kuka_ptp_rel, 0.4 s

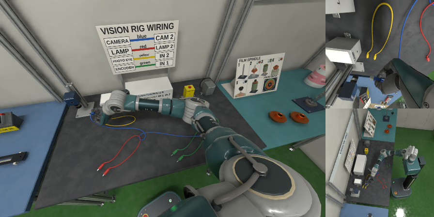R joints 57 26 -68 95 -125 52 23, 621 100 137, 69 71 -14, -22 3 -97, 0, tips 16 37 123, 17 58 125, 7 45 63, -10 43 56, -22 42 51. Torso joints 754. Base. Camera 122 -39 621, 57 -30 -77, -47 -88 0

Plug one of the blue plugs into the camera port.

PTP_REL {A1 3.55, A2 -11.76, A3 -2.05, A4 -16.77, A5 3.29, A6 -6.73, A7 -7.99}
SET_torso({t1 -1.3})
